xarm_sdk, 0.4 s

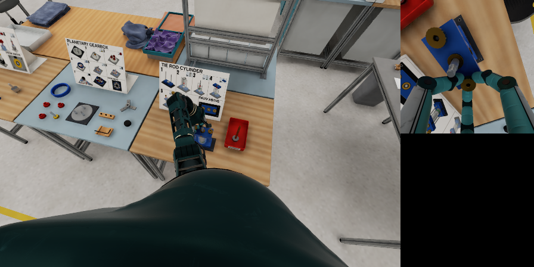R 550 139 955, 1 -1 -100, -47 88 -1, 18, tips 0 -15 151, 15 9 151, -17 10 152. Base. Camera 95 12 1720, 48 11 -87, 21 -98 0
arm.set_servo_cartesian([550.5, 138.7, 955.3, -179.5, 0.1, -152.0])
arm.set_gripper_position(103)
arm.move_thumb(0.0, -14.9, 150.7)
arm.move_index(15.4, 8.9, 151.2)
arm.move_middle(-16.6, 9.6, 152.4)
base.move(0.0, 0.0, 0.0)

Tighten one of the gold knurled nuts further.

arm.set_servo_cartesian([550.2, 140.6, 955.5, -179.5, 0.1, -157.0])
arm.set_gripper_position(189)
arm.move_thumb(0.0, 16.3, 129.6)
arm.move_index(-25.4, -12.4, 113.4)
arm.move_middle(26.5, -14.5, 112.3)
base.move(-0.1, 0.0, 0.0)
